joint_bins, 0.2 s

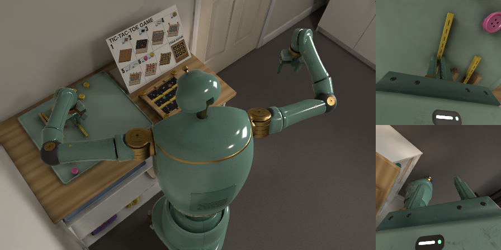R joints 82 88 -39 103 -154 159 -44, 405 -509 204, 0 0 -100, -17 -99 0, 75. L joints 97 90 -89 105 119 -100 -107, 425 507 19, 0 0 -100, -46 89 0, 9. Torso joints 192. Base. Camera -499 257 1386, 50 -17 -85, -23 -97 5

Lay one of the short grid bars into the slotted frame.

128 128 128 128 128 128 128 174 130 128 132 128 133 120 131 15 128 128 128 128
